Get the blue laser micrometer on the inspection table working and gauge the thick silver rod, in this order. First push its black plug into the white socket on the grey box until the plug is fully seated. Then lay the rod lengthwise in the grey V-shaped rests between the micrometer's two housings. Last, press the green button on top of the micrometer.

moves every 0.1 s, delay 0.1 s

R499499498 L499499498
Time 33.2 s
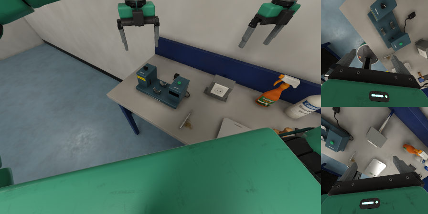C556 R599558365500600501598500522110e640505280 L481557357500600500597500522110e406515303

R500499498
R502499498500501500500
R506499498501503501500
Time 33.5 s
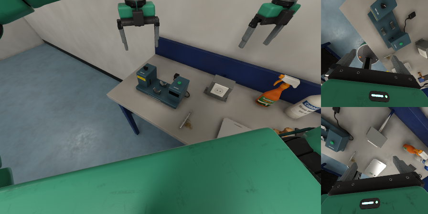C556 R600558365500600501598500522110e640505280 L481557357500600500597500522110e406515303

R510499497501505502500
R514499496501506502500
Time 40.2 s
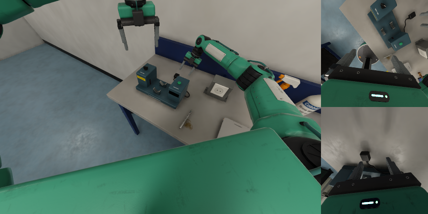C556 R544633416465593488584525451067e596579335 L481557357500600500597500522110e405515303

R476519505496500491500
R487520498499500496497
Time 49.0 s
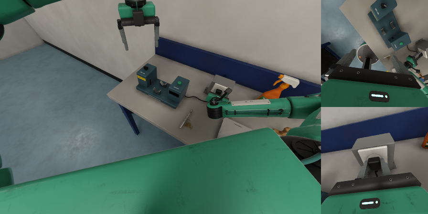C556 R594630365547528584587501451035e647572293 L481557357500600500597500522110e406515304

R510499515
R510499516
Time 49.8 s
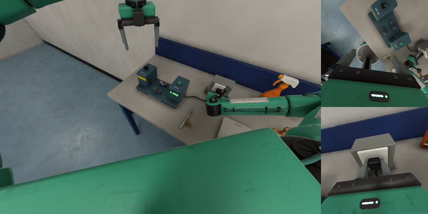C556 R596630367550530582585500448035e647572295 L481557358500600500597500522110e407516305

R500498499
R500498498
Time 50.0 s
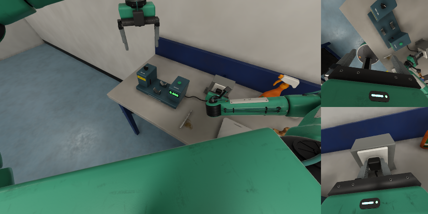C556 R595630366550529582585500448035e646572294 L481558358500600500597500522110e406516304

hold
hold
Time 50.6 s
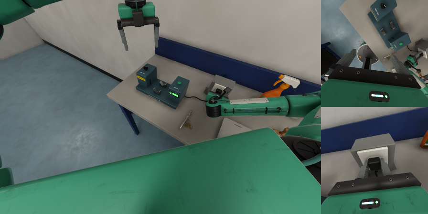C556 R595630365549529582586500448037e646572294 L481558357500600500597500522110e405515303

hold
hold
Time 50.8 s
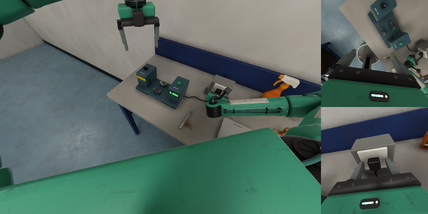C556 R595630365549528582586500449065e646572294 L481558357500600500597500522110e405515304

hold
hold
R496497493500500501500 L494495497
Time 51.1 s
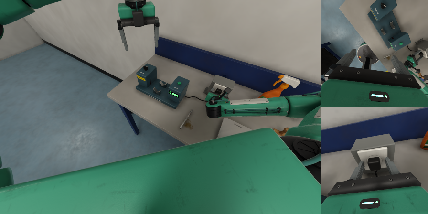C556 R595630365549528582586500449065e646572294 L481558357500600500597500522110e406515304

R491494485499500501500 L487490496
R483492475497501502500 L477483494
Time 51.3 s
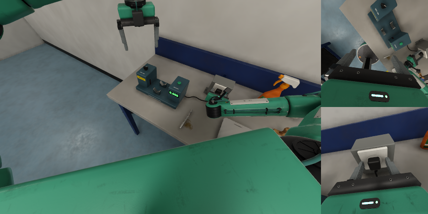C556 R594630364549528582586500449065e646572293 L480557357500600500597500522110e405515303

R476491469494501504497 L468478492
R473496471489501507500 L463474491
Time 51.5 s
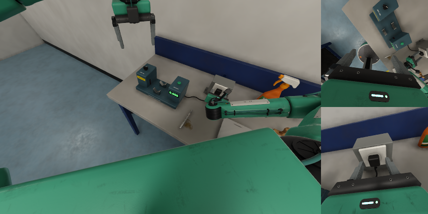C556 R591629359549531582586500449065e646572294 L476554356500600500597500522110e401514301

R473502477486501509500 L463474491e479491484
R474505482484502510500e493501513 L465474491
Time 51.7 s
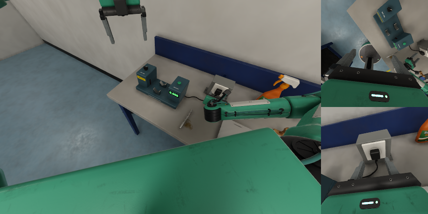C556 R586628353548539579585501448062e645573295 L468549354500600500597500522110e396513298

R476506485484502511495e492497514 L467475491
R475505485484501511500e493498512 L474481493
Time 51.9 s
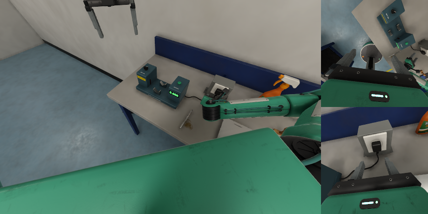C556 R582629350546548575585501448062e644573298 L463545353500600500597500522110e392511294

R475505484484501511500 L483488495e493493491
R475505485484502511500 L492494497e498493494
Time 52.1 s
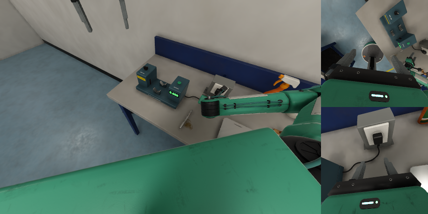C556 R575630346541563566584502446057e642573300 L455539351500600500597500522110e389509291

R475505485484502511496
R475506484483501511500 L499499499
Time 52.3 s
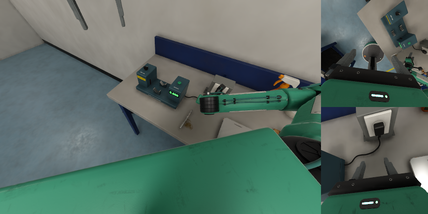C556 R572631344537571559584502445057e641573302 L453538351500600500597500522110e388508290

R475505484484501511497
R474504484484501511500
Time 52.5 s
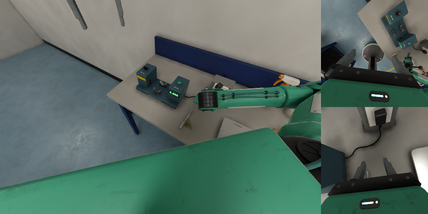C556 R565633340530583547583502444053e639573304 L453537351500600500597500522110e388507290

R474504483484501511500
R474503483484502511500
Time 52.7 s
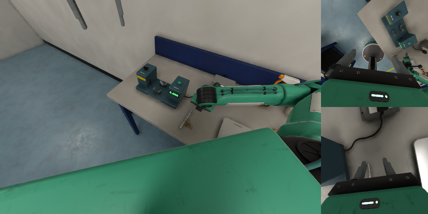C556 R559634337524590537582502443050e638574306 L453537351500600500597500522110e388507290

R474503484484502511496
R475503484484501511500e493501507
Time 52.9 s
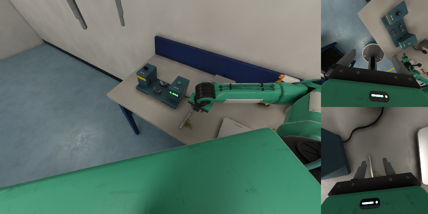C556 R554635333516595525581502442050e637574307 L453537351500600500597500522110e388507290

R475503484484501510500
R480501487488501508500
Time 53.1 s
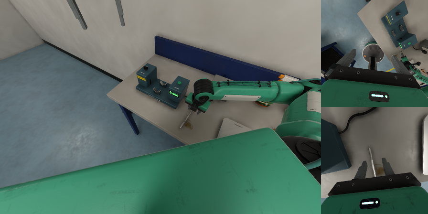C556 R550636331511598517581501441046e635575308 L453537351500600500597500522110e388507290

R487500491492501505500
R494499495496500503500
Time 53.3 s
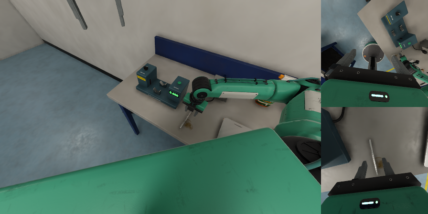C556 R544636327503600504580500440046e634576310 L453537351500600500597500522110e388507289

hold
hold
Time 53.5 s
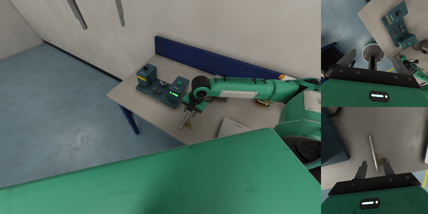C556 R543636327500600500580500440046e634576310 L453537351500600500597500522110e388507289

hold
hold
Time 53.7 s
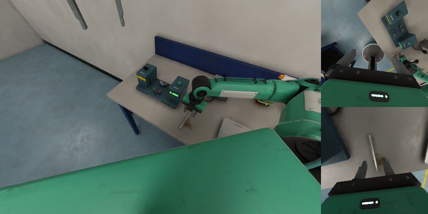C556 R543636327500600500580500440046e634576310 L453537351500600500597500522110e388507290

hold
L499499497
L498499497
hold
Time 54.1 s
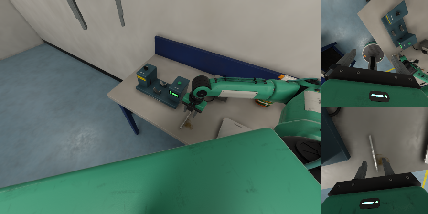C556 R543636327500600500580500440046e634576310 L453537351500600500597500522110e388507289

L499499498
hold
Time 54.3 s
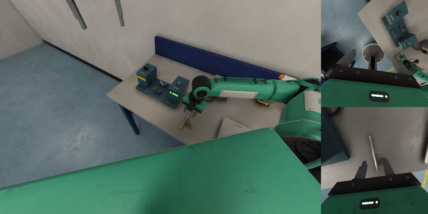C556 R543636327500600500580500440046e634576310 L453537351500600500597500522110e388507289

hold
R498505499
R497511499500500500497
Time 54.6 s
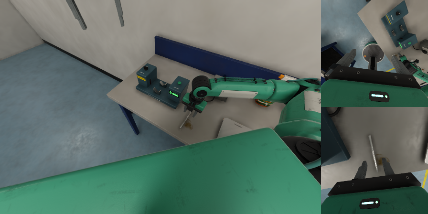C556 R543637327500600500580500440046e634576310 L453537351500600500597500522110e387507289

R496519498500499500500
R496524498500499500491
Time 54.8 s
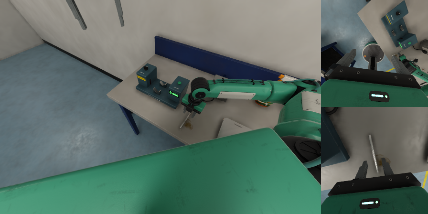C556 R542640327500600500580500441043e633577310 L453537351500600500597500522110e388507289

R497524498
R498521499500500500496
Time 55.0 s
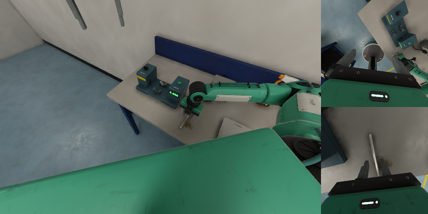C556 R541646326500600500581500441034e632580310 L453537351500600500597500522110e388507289

R498515499
R499509498
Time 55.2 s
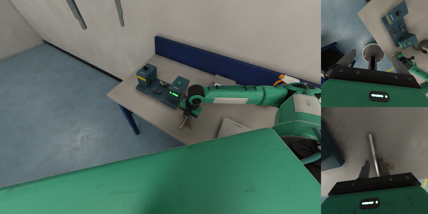C556 R541650326500600500581500441030e632582310 L453537351500600500597500522110e388507289

hold
R500500499
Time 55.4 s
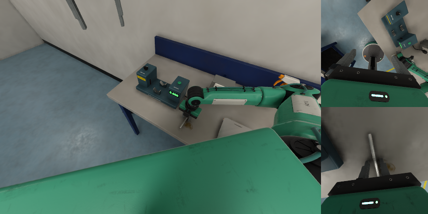C556 R541652326500600500581500441030e631583310 L453537351500600500597500522110e388507289

R500499499500500500470
hold
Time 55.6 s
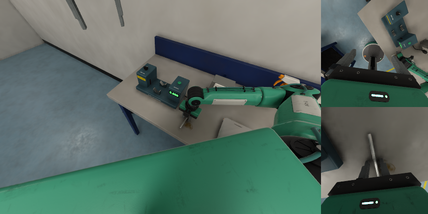C556 R541652326500600500581500441019e631583310 L453537351500600500597500522110e388507289

hold
hold
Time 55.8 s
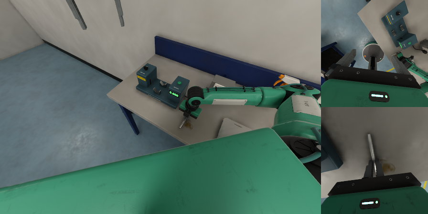C556 R541652326500600500581500441009e631583310 L453537351500600500597500522110e388507289

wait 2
R499491499
R499481499e501489504
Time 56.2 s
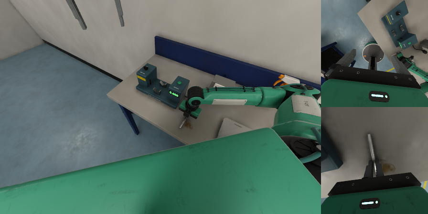C556 R541652326500600500581500441009e631583310 L453537351500600500597500522110e388507289

R499466500e502483505
R499454500501499500500
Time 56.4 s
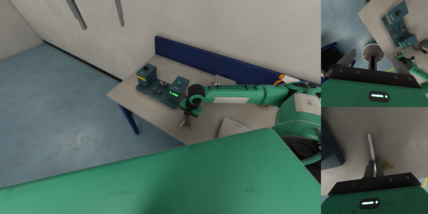C556 R541647326500600500581500441009e632581310 L453537351500600500597500522110e387507289

R499449499
R498449500
